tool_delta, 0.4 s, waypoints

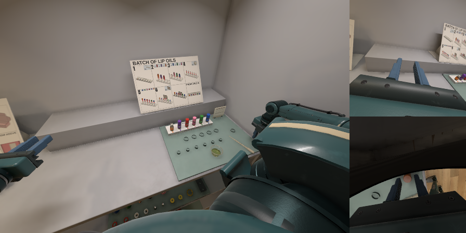R 457 489 429, 6 100 2, 34 0 -94, 34. L -435 291 251, -12 14 98, 99 0 13, 32. Base. Head -37 38. Camera 536, 0 61 79, 100 0 0

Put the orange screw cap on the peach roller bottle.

R499499516500500500480 L500500500 B500500500 E501500
